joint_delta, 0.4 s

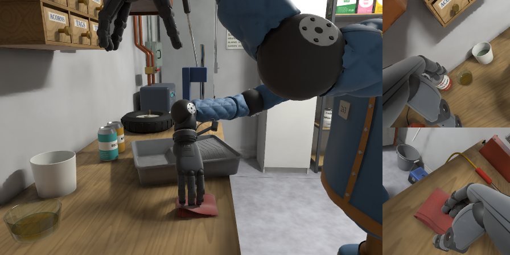R joints 62 15 -65 72 83 -74 -53, 503 -10 21, 0 -7 -100, -17 98 -7, 46, tips 17 16 123, 26 77 124, 6 79 124, -15 77 121. L joints 88 15 -38 86 41 -116 39, 582 138 394, 0 0 -100, -100 0 0, 96, tips 17 13 122, 29 -106 123, 6 -107 125, -18 -107 121. Torso joints 425. Camera 460 645 365, 7 -97 -24, -100 -7 -1

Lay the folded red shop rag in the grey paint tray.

R447572493681345575839503t500499500i500504500m500500501r500502500 L501500500499500500500500
